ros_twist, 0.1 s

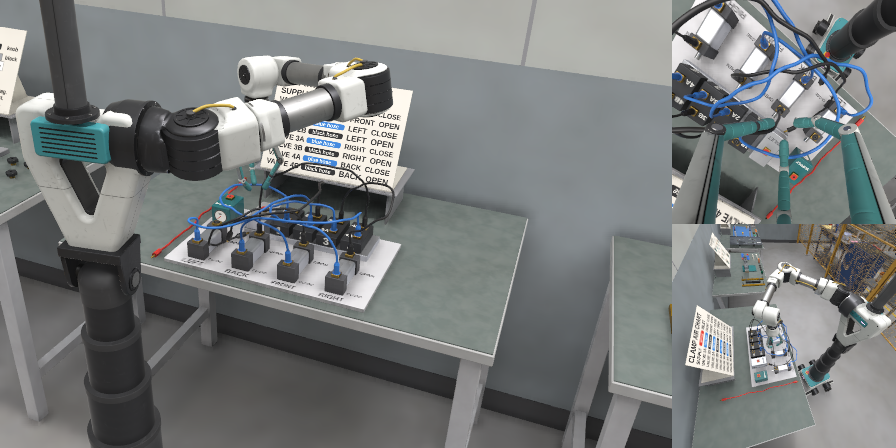R 480 -183 1047, -5 0 -100, 1 100 0, 33, tips 0 -23 199, 20 12 199, -20 11 199. Base. Camera -1025 -636 1803, 86 14 -48, 18 -98 5

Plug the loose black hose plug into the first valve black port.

twist: {linear: {x: -0.004, y: 0.040, z: 0.067}, angular: {x: -0.01, y: -0.04, z: 0.09}}
gripper: {position: 0.033}
thumb: {thumb_x: 0.000, thumb_y: 0.000, thumb_z: 0.000}
index: {index_x: 0.000, index_y: 0.000, index_z: 0.000}
middle: {middle_x: 0.000, middle_y: 0.000, middle_z: 0.000}
cmd_vel: {linear: {x: 0.000, y: 0.000}, angular: {z: 0.00}}
